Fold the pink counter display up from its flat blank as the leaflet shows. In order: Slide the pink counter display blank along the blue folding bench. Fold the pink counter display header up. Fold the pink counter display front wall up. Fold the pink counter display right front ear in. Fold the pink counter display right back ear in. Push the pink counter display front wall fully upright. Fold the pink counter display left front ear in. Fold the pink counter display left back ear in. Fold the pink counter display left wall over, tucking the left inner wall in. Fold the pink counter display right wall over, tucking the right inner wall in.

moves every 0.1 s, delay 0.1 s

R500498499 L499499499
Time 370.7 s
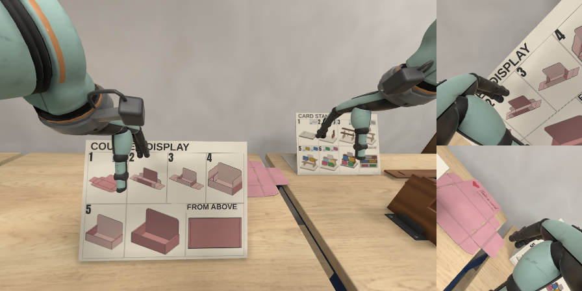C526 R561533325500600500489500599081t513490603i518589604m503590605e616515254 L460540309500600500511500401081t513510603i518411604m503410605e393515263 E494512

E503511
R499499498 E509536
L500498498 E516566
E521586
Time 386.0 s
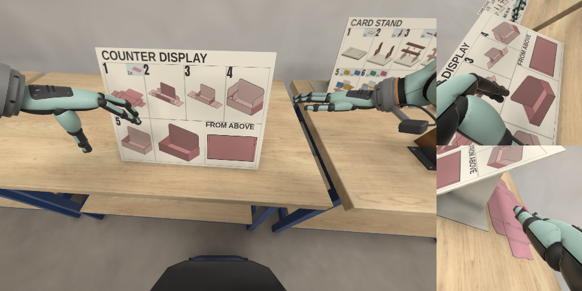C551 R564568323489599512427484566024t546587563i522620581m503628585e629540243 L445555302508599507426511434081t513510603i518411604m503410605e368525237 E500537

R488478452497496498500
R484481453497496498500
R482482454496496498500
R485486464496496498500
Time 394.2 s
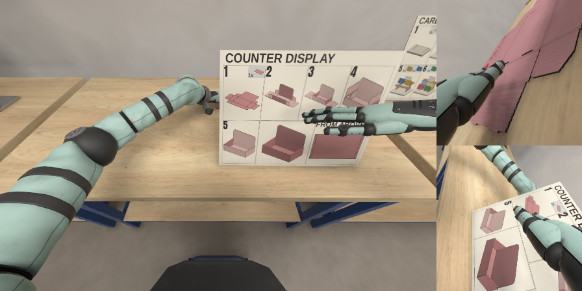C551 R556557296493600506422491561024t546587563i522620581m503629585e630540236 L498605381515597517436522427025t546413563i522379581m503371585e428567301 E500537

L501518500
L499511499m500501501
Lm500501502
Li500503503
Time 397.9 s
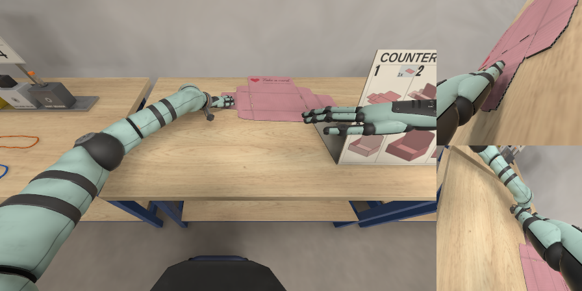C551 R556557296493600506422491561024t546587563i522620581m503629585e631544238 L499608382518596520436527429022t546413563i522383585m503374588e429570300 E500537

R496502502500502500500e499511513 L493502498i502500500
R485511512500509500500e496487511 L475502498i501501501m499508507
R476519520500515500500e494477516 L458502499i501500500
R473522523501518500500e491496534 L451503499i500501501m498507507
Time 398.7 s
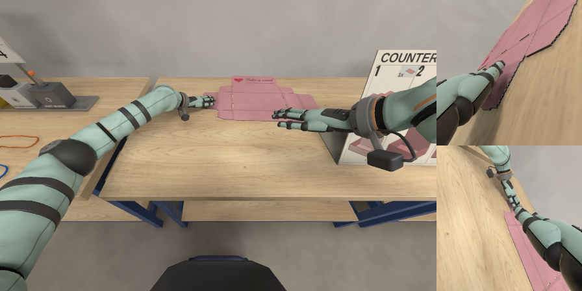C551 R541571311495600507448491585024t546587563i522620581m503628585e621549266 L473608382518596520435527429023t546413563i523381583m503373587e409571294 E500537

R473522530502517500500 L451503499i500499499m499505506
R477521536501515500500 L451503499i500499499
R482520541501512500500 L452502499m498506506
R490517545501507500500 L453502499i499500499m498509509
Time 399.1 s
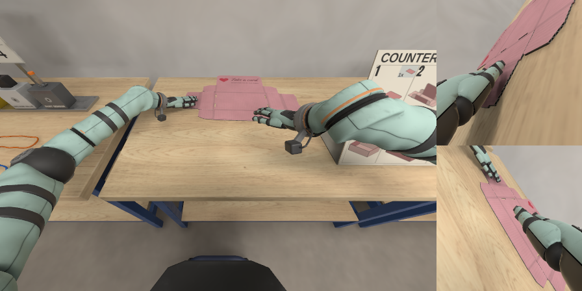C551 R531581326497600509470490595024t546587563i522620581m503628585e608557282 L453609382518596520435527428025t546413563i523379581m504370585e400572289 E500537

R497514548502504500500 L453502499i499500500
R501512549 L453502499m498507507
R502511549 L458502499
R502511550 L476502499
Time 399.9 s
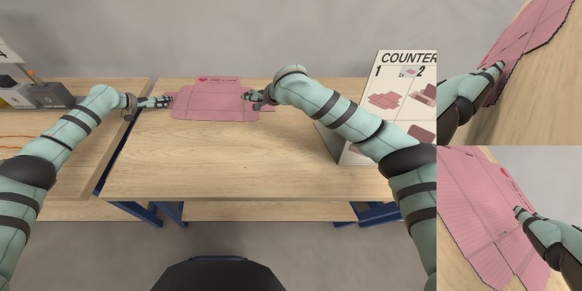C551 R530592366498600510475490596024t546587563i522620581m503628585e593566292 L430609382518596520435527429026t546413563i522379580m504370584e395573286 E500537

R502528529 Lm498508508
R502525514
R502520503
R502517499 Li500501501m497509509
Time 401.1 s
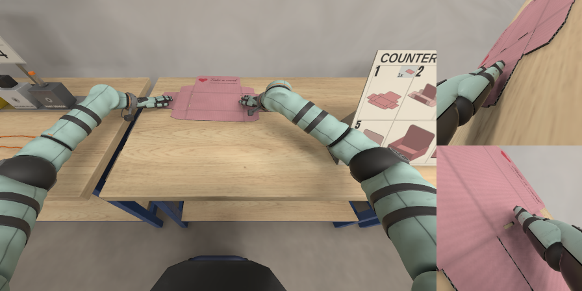C551 R530607379497599513475487596027t546587563i522622580m503632581e585574294 L429609382518596520435527429025t546413563i522380581m503371585e395573286 E500537

Ri500496504 Li500499500 B472500500
Ri501496505 Li501502502m500511511 B460499500
Ri501495506m501492510 Lm501511512 B456499500
Ri500495505m500492510 Li501502502m502511512 B460499499
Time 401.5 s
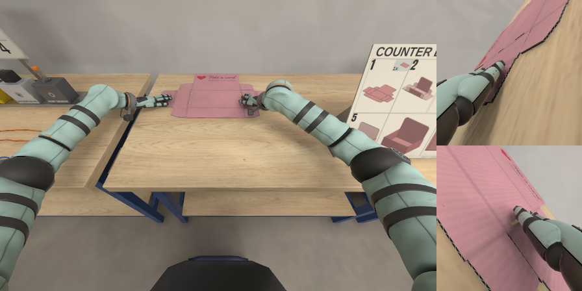C551 R530607378497599513475487596027t546587563i523622580m504632581e586574291 L429609381518596520436527428025t546413563i522379581m501371585e394573282 E500537

Ri500497503m500492509 Lm502510510 B473499499
Ri500498502m500492509 Lm503508508
Ri500498502m500492508 Lm503508508
Lm503508507
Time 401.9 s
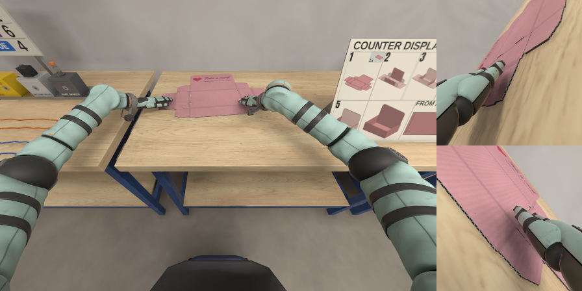C551 R530607381497599513475487596025t546587563i523619582m504630585e585574297 L429608383518596521436527428024t546413563i523380581m502373588e396573288 E500537

Lm502508508
Ri500499501 Lm501508508
Ri500499501m501491509
Rm501491510 Lm502508508
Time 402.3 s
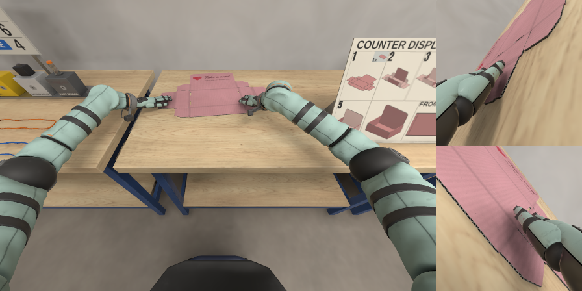C551 R530607380497599514475486596025t546587563i523620582m503630584e585574295 L429609382518596521436528428025t546413563i523380581m503371586e395573286 E500537

Rm501490510
Lm502508507
hold
R502500494500498500500m501490511 L501499496500501500500m502508508
R506500478500493500500m501489511 L500500483500503500500
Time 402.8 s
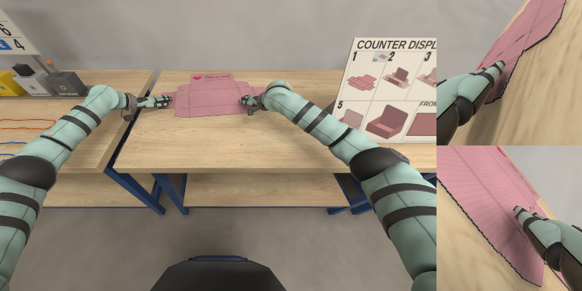C551 R530606379496599515474484595024t546587563i523619582m503629586e587574293 L429609381519596521436528428024t546413563i523380581m504372586e394573285 E500537

R511501462498488500500i500500501 L500500470499505501500
R513502454498486499500i500501499m502491509 L500500464499507502500
R512503454497486499500 L500501463499507501500
R512503456497486499500i500501499m502492507 L500502465498507501500m502506506
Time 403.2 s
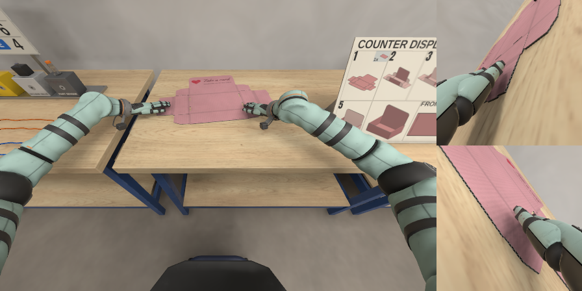C551 R535606361494599515457484589024t546587563i523619582m503628587e602575284 L429609368520596521431529434024t546413563i523380581m503373587e384574275 E500537

R512503457497486499500i500501499 L499503466498507501500
R511504457497486499500 L499503466498507501500
R509504462497487500500m502493507 L500503469498506501500m502506506
R506503478m502492508 L501502482498504501500
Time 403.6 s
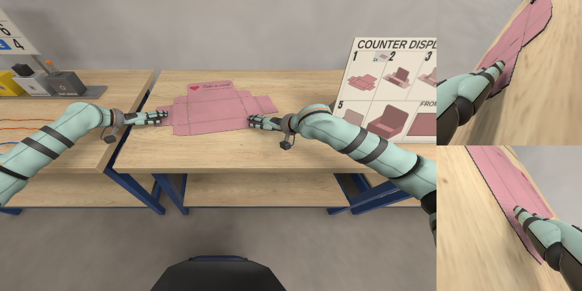C551 R539607344492599514440483578024t546587563i523620581m503628586e614573273 L429609354521596519425529440025t546413563i523380581m503371586e376574265 E500537

Rm503492508
R501503499497499499500m503493507
L500502499m503506506
hold
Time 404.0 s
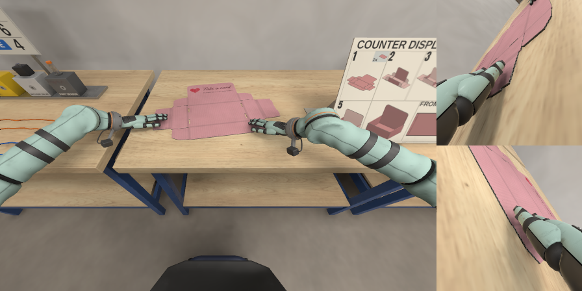C551 R540607343491599513438484577025t546587563i523620581m503629586e615572271 L429609353522596518425529441025t546413563i523380581m503371586e376574265 E500537

R500500499 L501500498
R500493499 L500493498
R501485499 L500486498m503506506
R501480498 L500481498
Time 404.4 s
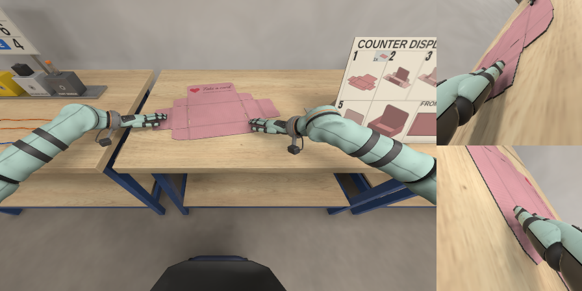C551 R540605342491599512438485577023t546587563i523620581m505625590e615571271 L429607353522596517424528441023t546413563i523380581m505374589e376573264 E500537

R499481504m499502498 L501481502m500499499
R496488522m498506494 L505487514m498495495
R494496540m498507493 L508494527
R492499550 L510502532m498496496
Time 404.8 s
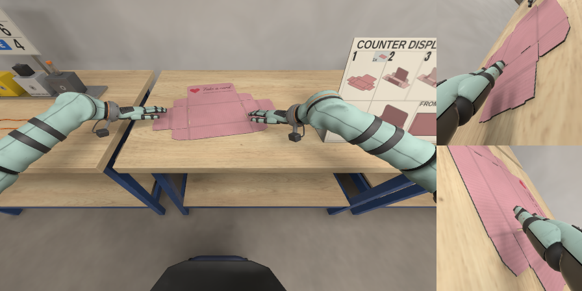C551 R539599352492599511438486577024t546587563i523620581m504627588e610568279 L430601359521596517424527441024t546413563i523380581m504373587e379571271 E500537

R492500552 L509507528
R492500549 L506512515
R493502540 L502515503
R496510522 L500515498e504507501
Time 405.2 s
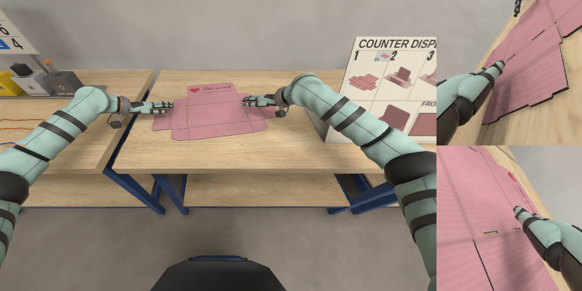C551 R535599370492599510438487577025t546587563i523620581m504629586e598569288 L433606366521596516424527441025t546413563i523380581m504371585e385573276 E500537

R498517506 L500512498
R500519500 L501507499
R501515500
R501508500
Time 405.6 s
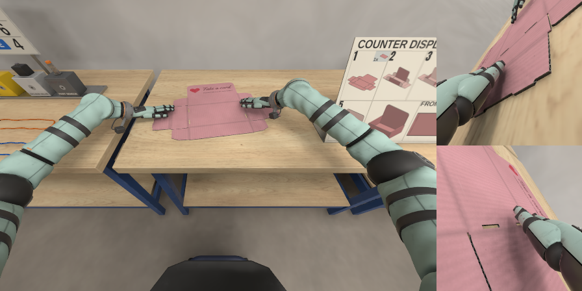C551 R534607375492599511438486577026t546587563i523621581m504630584e592573291 L433610367522596518424528441027t546413563i523378579m503369582e386575277 E500537

Li500502503
Rm500497503 Lm501503504
Rm500497504 Lm501504505
R502502494499499499500m499496505 L501502495499501501500i500502502m501505506
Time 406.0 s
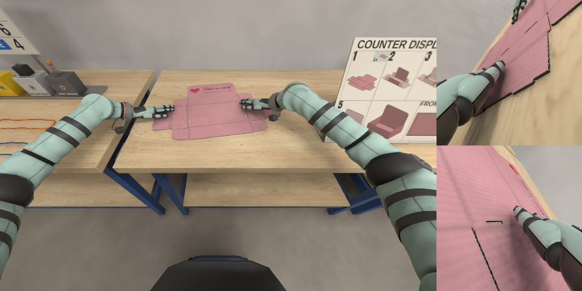C551 R534607375491599513438485577026t546587563i523621580m504631583e593574291 L433610367522596518424529441027t546413563i523378579m504368582e386576277 E500537

R505502478499494499500i500499502 L501502483499503502500m500506506
R509502463499490499500i500498502m500495506 L501502472499505502500
R510502456499489498500m502494507 L501502466499505502500i501504505m502507507
R510502456498488498500i500499502m502493507 L500503465499505502500m502505506
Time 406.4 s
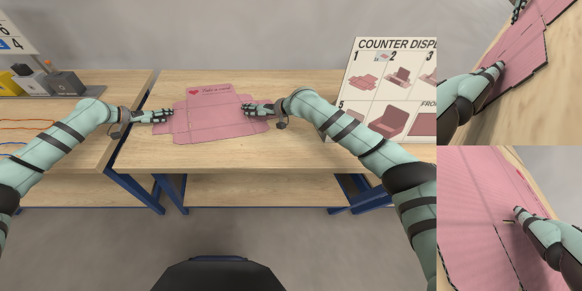C551 R537607362490599513430484569027t546587563i522622580m502632582e603574283 L433610357522596518421529445027t546413563i522378579m502369582e380575269 E500537

R509503457497488499500i500497503m502493507 L500503466499506501500i500505506
R509503457497488499500m502493508 L500504467498506501500m503506507
R509503457498488498500m503494507 L500504467498506502500
R508503462498489498500i501497504 L501504470498506502500i502505505m503507508
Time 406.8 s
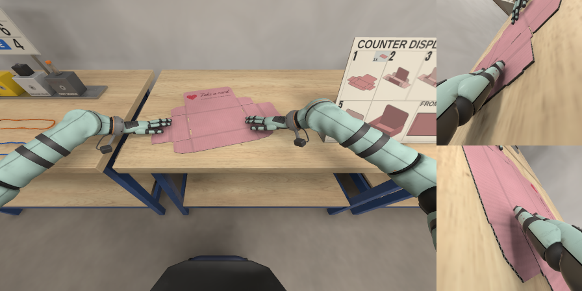C551 R541607346489599511420484558027t546587563i521621580m502631582e611574275 L433610345524596517418529450027t546413563i521378579m503369582e375575262 E500537

R505504478m504493508 L501504482i502505506
R501504493497497499500i502497504 Li501506506m502507508
Ri502496505 Lm502507508
R500503499m503492509 Li502507507m502508509
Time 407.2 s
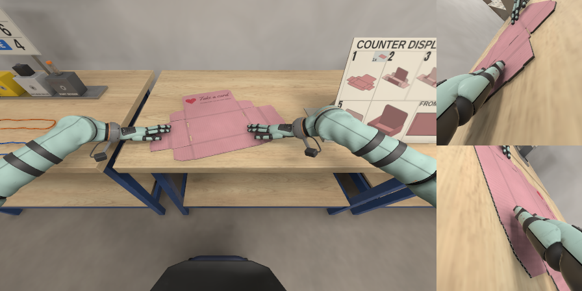C551 R542608339487599510416484552027t546587563i522622580m503631582e616573269 L434610340525596516417530453026t546413563i522378580m504369583e372574258 E500537

Ri502495505m503492509 Lm502509510
Rm503491510
R500503498m504491510 L500504498i501507507m502510510
R501497498m504490511 L499497498m502510511
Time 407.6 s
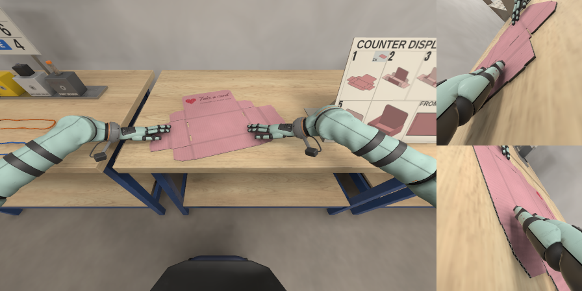C551 R542607339487599510416483552026t546587563i522621581m503631583e616573269 L434610340525595516417530453026t546413563i523379580m504369584e372574258 E500537

R501489498m504490511 L499488498i501507508m502510511
R500484498m503490510 L499482498
R500482500i500501499m501492507 L499480499i500501501m501508507
R499484512i499503497m499500500 L499485509i499496496m499498498
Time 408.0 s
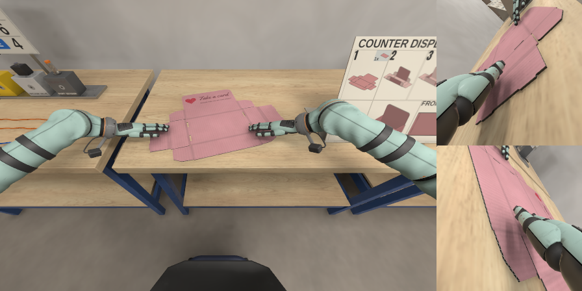C551 R542603338488599509416486552019t546587563i524617585m507621593e617570269 L433605339523596515416528453018t546413563i523385587m505378594e371571257 E500537

R497490526m497506495 L499493520i499495494m498493493
R495495539i499502498m497507493 L500507517i499495495m498492491
R495498546m498505495 L500517507m499495495
R495500542m499504495 L500519500i500499499m500497497
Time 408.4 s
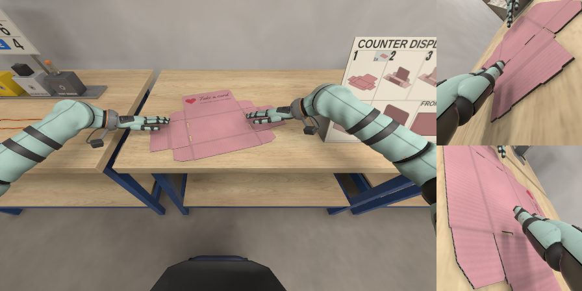C551 R541599351489599507415486551023t546587563i523620582m504626589e610569277 L433605345523596514416527453024t546413563i522380582m504373588e374571262 E500537

R495502535m500503496 L500516498e504508501
R497508521 L501510498e503504502
R500515507m500502497 Lm500501502
R501518501 Lm500502502
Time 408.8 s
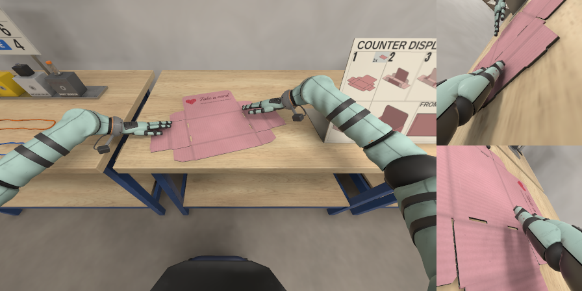C551 R539604365489599508415487551024t546587563i523620581m504626589e599572287 L433611346524596515416529453028t546413563i522377578m503367581e375575263 E500537

R500516500
R501510500m500502498 Li501503504m501503504
Rm500500499 Li501504505m501504504
Lm501504505
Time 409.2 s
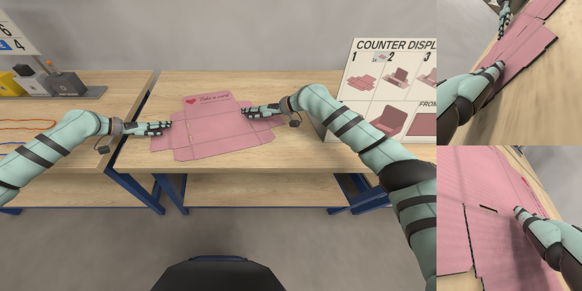C551 R539607365488599509416485551026t546587563i523621581m504631583e598575287 L433610346525596516417529453027t546413563i522377579m503368582e375575263 E500537

R500503500 Li501505505m501505505
R500503497499500498500m500498502 L501503498i501505506m501505505
R502503481499499498500 L500504489499501503500i501505506m501505504
R504503462499497498500m500498502 L500504478499502503500m502506505
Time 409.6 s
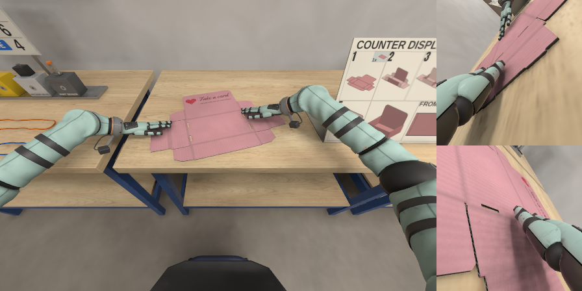C551 R539608362487599510415484551027t546587563i522622580m502631582e601575284 L433610344525596516417529453027t546413563i522378579m502368582e374574261 E500537

R506503450498496498500i500498502m502497503 L500504471m503506504
R506503447498496498500i501497503m502496503 L500503469498503502500i502506507m503508506
R506503449498496498500m502496503 L500504470498503502500m502507507
R505504450498496498500i501497503m503496503 L500504471
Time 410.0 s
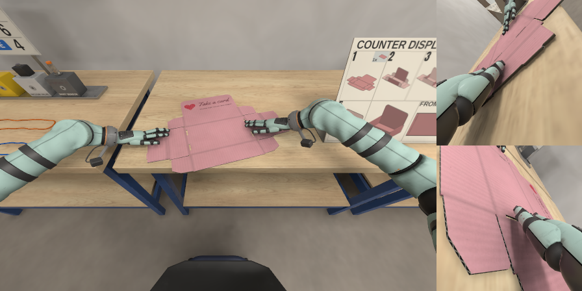C551 R541608341488599510413484547027t546587563i522622580m501631582e614574272 L433611333525596515415529456026t546413563i523378579m504370581e369572253 E500537

R505504449498495498500m504496502 L499505471498502503500i501506507m502506508
R505505451497495498500i501497504m505496503 L499505472498503503500i501507507m502507509
R503504468i501497504m505497501 L500505480
R501503487i502497504m504493505 Li501508509m502509510
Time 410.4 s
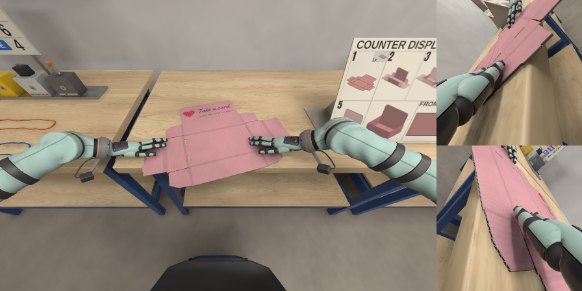C551 R543608324487599509411484543028t546587563i522623578m503632580e621571262 L433611323525596515415529457027t546413563i523377578m503369581e366569246 E500537

Ri502495506m503494506 Li501509509m502509510
Rm502494507 Lm502510511
Ri502494507m502494508 Li501510510m502510511
R500503493i502494507m501494508 Lm502510511
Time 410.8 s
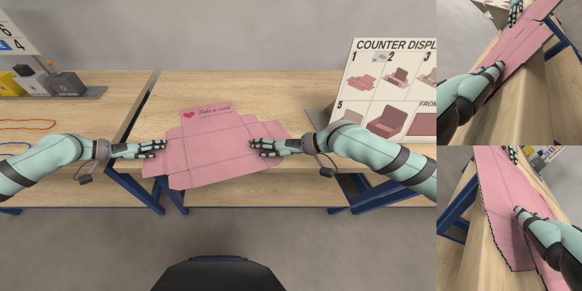C551 R543608323487599508411484543027t546587563i522623578m505632580e623570260 L434611322526595515415530457027t546413563i523378579m503369582e366569245 E500537

R500503485i502493508m501493509 Lm502510512
R500503481i502493508m501493509 L500505498m502511512
R500504480i502492508m502493509 L501505499i500510510
R499504480i502492509m502492510 Lm501512512
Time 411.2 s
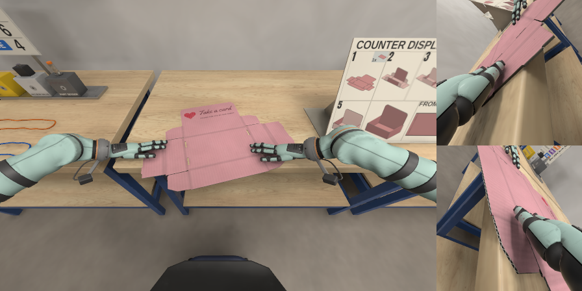C551 R543608316486599509411484543027t546587563i522622580m503631581e625568256 L434611323527595515415530457026t546413563i524379580m504369583e366569245 E500537

R499505480m503492510 L501506499i499510510m501512512
R499505480m504491510 L501506499i499509510
R499505480i503492509 L501506500m500512512
R499505480i503491509m506492509 L501506500i499510510
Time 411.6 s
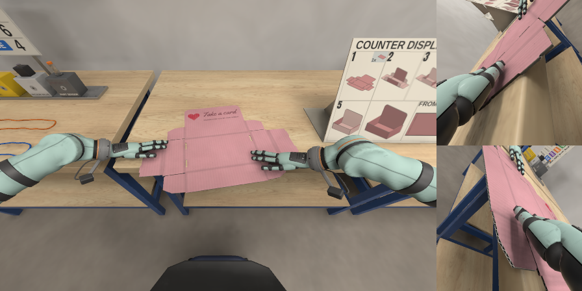C551 R542608309486599509412483544027t546587563i521622580m501631582e627565252 L435610323527595515415531458026t546413563i523379581m505370584e366569246 E500537

R499505480 Lm500513513
R500505485i503490510m507492509
Ri503491508m507491510 L500507499
Ri503491509 Lm499513512
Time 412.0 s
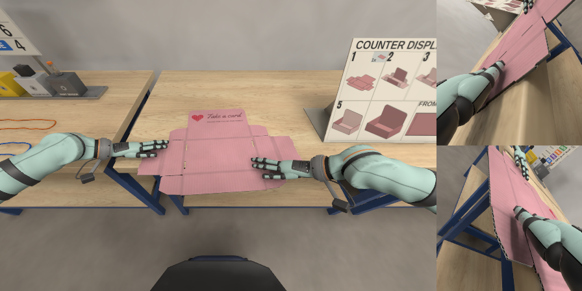C551 R542608304485599509412483544027t546587563i522622580m502631582e628563249 L435610323527595515415531458025t546413563i523380582m505370585e366569246 E500537

Ri503492508m507490511
R501505497i503491509m507489512 Li499509509m498513512
R501502497m507488513 L499503498498500505500
R501494497499498496500e498488503 L499495498m498513512e502492501
R501484497i502491508m507487512e497478502 L499485499e505488500
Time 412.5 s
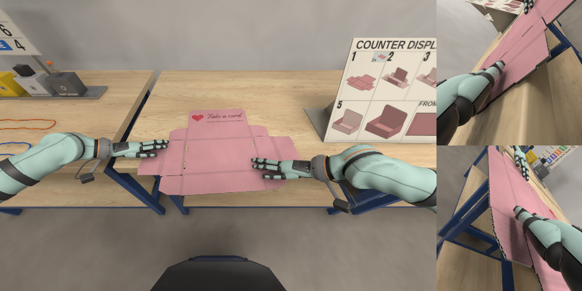C551 R542608304485599509412483544025t546587563i524620582m503630584e628563249 L435610323527595515415531458024t546413563i522381583m504372586e366569246 E500537

R501476496m504488511e497473501 L499476498499499504500i499508507m499510509e506483499
R500472496500499498500i498503497m500497502e497474501 L499472497i500499499m499504504e505482499
R500476498i498508493m496506495e497479500 L499476498500500501500i500492492m500494495e505485499
R500481500i498508493m495508493e497483500 L500481499i501491491m500489490e506487500
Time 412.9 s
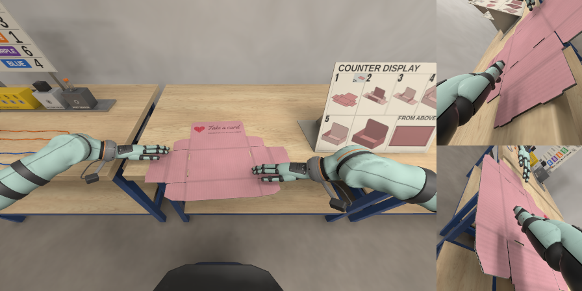C548 R542609309488599509411486542017t546587563i524614587m509619596e628563255 L435611329524596515414528458015t546413563i522388590m503383597e368575251 E500537

R500482500m496507493e497483499 L501482500m501490490e506487500
R501481500m498505494e497482499 L500481500e506486500
R501481499e497482499 L500481499e506486500
R500484499e496484500 L500485498499500500500i500499499m500499499e506488500
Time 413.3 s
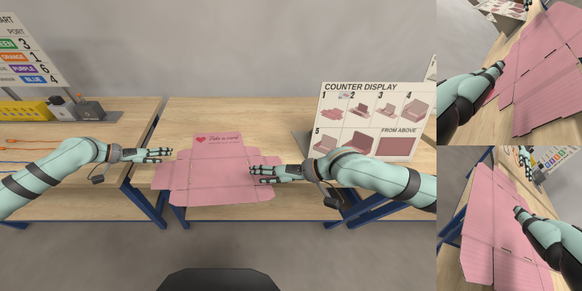C545 R542612316489599508410486542024t546587563i523620582m504628586e627564260 L435614336524596515414528458024t546413563i523380582m504372586e370579257 E500537

R500490499499500500500e496489500 L500491499e507492500
R500497500e497496501 L500497500e506499500
hold
hold
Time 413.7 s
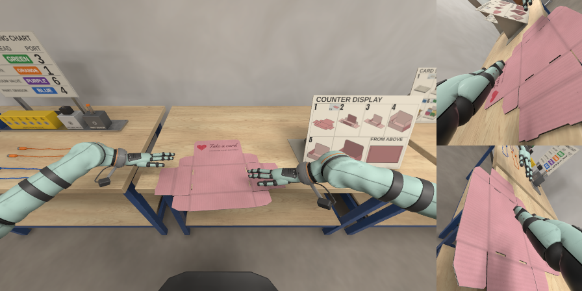C544 R542616319488599507410486542025t546587563i523621582m504628586e626567263 L435619339524596514414527458025t546413563i523379581m504371586e372583260 E500537

hold
hold
R508497510497502494500 L501497499496497506500
R515497522493504488500 L502496499492494511500
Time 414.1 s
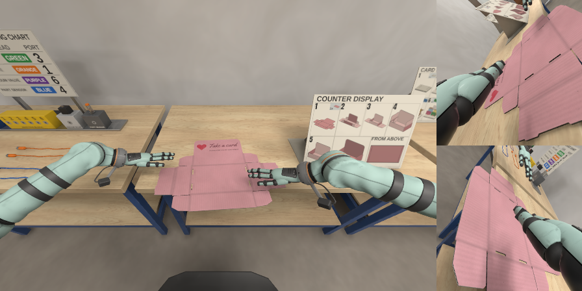C544 R544616321492600506411491544025t546587563i523621582m504628586e625566264 L435618339520597512413523455025t546413563i523379581m504371586e372581261 E500537

R517497527491504487500 L502495501490493513500
R517497528491505487500 L501495501490494513500
R517497527492505486500 L501494500490494513500
R517497526493505486500 L501494500491493513500
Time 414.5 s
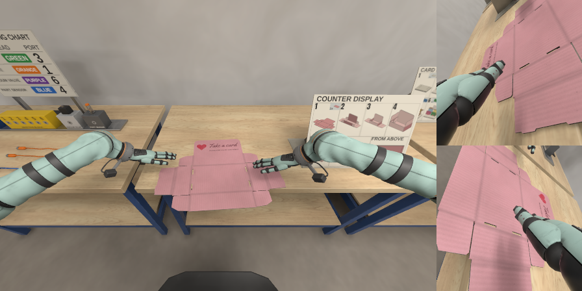C544 R552615333512599492414515549025t546587563i523621582m504629585e619564275 L435617339500600497416498445025t546413563i523379581m504371586e373573268 E500537

R517496526492505486500 L501494500491493514500
R516496526492504486500 L502495500490494513500
R517497527492504486500 L501495501490494513500
R516498525493505487500 L501496500491493513500
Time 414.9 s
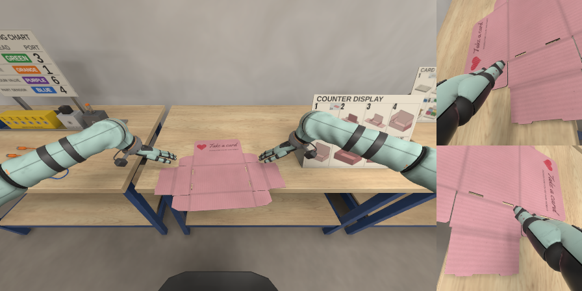C544 R559614343529594480422535551025t546587563i523621582m504629585e613562284 L434616339483597484424477440025t546413563i523379581m504371586e376568276 E500537

R509498515496503492500 L501496500491493513500
R503498504 L501495500491494513500
L501496499495497508500
L501497499
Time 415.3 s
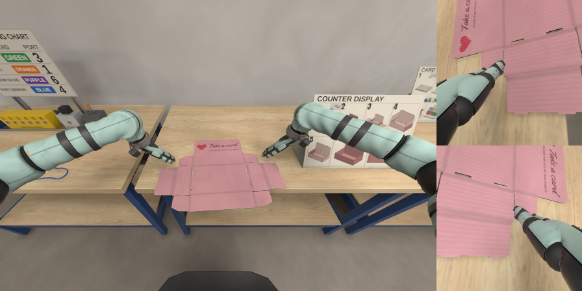C544 R563614348537589473428546552025t546587563i523621582m504629585e607560290 L434614339467589468436454438025t546413563i523379581m504371586e383563285 E500537

L501498499500500500500
L500498499
hold
hold
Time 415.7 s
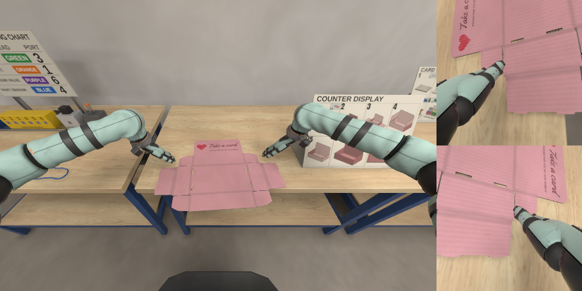C544 R563614348537589473428545552025t546587563i523621582m504629585e607560290 L434614339467589468437454438025t546413563i523379581m504371586e383563286 E500537

hold
R501499499
hold
hold
hold
